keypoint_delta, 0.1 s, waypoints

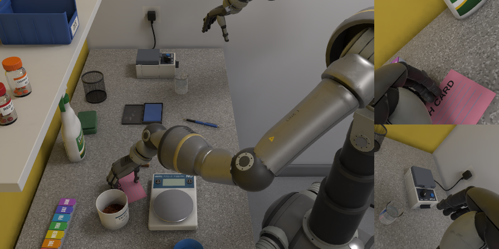R 96 590 1162, 0 100 0, -71 0 70, 81, tips 13 -10 103, 18 89 104, 3 89 105, -11 90 102, -24 88 86. L -183 849 732, -1 100 0, 99 1 16, 45, tips 11 -10 104, 18 -68 105, 3 -67 105, -10 -68 102, -24 -69 91. Camera 863, 0 65 76, 100 0 0

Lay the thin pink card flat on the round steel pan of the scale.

R498501501501500499501501499 L468503561496500496504500506t502498500m500499500l500501501
